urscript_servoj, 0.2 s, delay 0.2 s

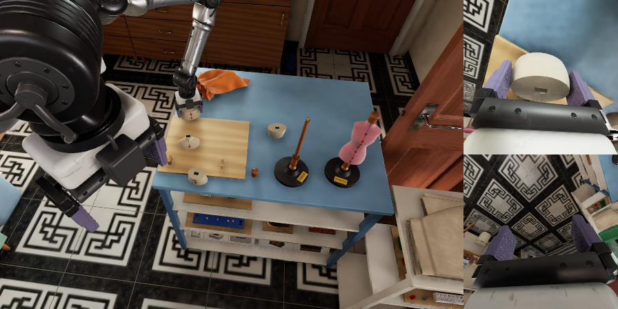R joints 114 20 -80 63 103 -115 48, 587 -136 729, 0 0 -100, 0 100 0, 94. L joints 37 77 -123 115 8 -35 54, 95 430 53, 0 0 -100, 59 81 0, 87. Torso joints 588. Base. Camera 792 -199 1029, -34 46 -82, 80 60 1
servoj([1.9820, 0.3463, -1.3998, 1.1008, 1.7979, -2.0138, 0.8396]) # right
rq_move(0) # right
servoj([0.6420, 1.3486, -2.1422, 2.0036, 0.1429, -0.6134, 0.9456]) # left
rq_move(18) # left
set_torso([0.588])
set_base([0.000, 0.000, 0.0000])

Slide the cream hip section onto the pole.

servoj([1.9826, 0.3456, -1.4000, 1.0990, 1.7973, -2.0141, 0.8382]) # right
servoj([0.7980, 1.5283, -2.0843, 2.1903, 0.4519, -0.7010, 0.6683]) # left
rq_move(30) # left
set_base([0.000, 0.000, 0.0001])
